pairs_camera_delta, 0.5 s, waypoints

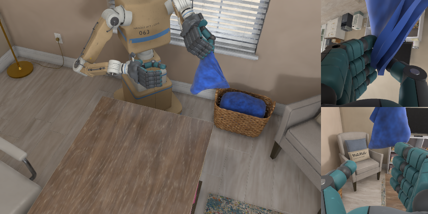R -5 -191 1700, 98 13 -17, -21 71 -68, 77, tips 0 -53 180, 43 50 184, 14 50 184, -14 50 184, -43 50 184. L 214 -266 1426, 43 89 -14, 81 -31 50, 1, tips 0 22 180, 43 -5 183, 14 -5 183, -14 -5 183, -43 -5 183. Camera 2145, 0 -68 -73

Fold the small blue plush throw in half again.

R: position x=+0 y=+0 z=+0 grip=+1 thumb thumb_x=+0 thumb_y=-1 thumb_z=+0 index index_x=+0 index_y=+1 index_z=+0 middle middle_x=+0 middle_y=+0 middle_z=+0 ring ring_x=+0 ring_y=+0 ring_z=+0 little little_x=+0 little_y=+1 little_z=+0 | L: position x=+0 y=+0 z=+0 rotation rx=+0.1 ry=+0.0 rz=-0.1 grip=-1 thumb thumb_x=+0 thumb_y=-26 thumb_z=-12 index index_x=+0 index_y=+10 index_z=-4 middle middle_x=+0 middle_y=+10 middle_z=-4 ring ring_x=+0 ring_y=+10 ring_z=-4 little little_x=+0 little_y=+10 little_z=-4
